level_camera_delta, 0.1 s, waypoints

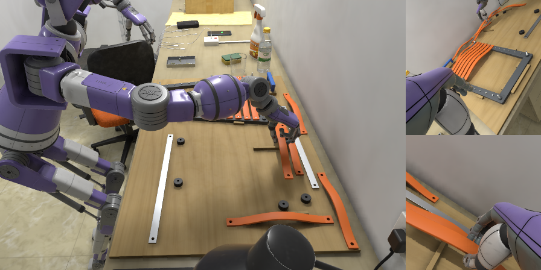R 233 622 781, 0 100 1, 100 0 -3, 19, tips 15 30 124, 24 64 125, 6 64 125, -10 37 62. L -297 494 1346, 0 100 0, -90 0 43, 96, tips 15 12 123, 21 -106 124, 4 -106 125, -13 -107 122. Base. Camera 1479, -2 61 79, 100 3 0

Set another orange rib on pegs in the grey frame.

R470480540500498500485t502512497i499495499m499495498r500500500 L501500500 B500500500
